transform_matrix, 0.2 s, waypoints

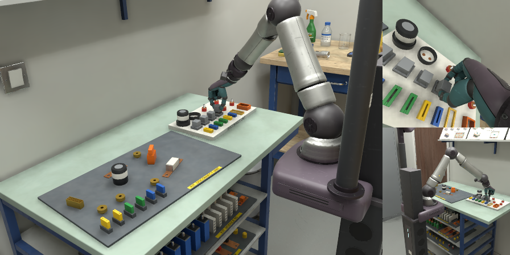R 577 -224 58, 0 0 -100, 100 0 0, 11, tips 15 29 124, 15 65 125, 6 45 62, -10 43 56, -22 42 51. Base. Camera -256 1037 654, 56 -72 -41, -80 -60 -4
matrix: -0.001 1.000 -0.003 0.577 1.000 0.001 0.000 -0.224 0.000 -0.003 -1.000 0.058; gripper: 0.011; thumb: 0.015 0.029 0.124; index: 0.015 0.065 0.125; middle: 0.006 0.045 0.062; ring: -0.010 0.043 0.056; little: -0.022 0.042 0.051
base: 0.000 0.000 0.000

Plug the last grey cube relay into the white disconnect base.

matrix: -0.001 1.000 -0.002 0.578 1.000 0.001 -0.001 -0.225 -0.001 -0.002 -1.000 0.058; gripper: 0.000; thumb: 0.016 0.043 0.120; index: 0.017 0.052 0.122; little: -0.021 0.041 0.052
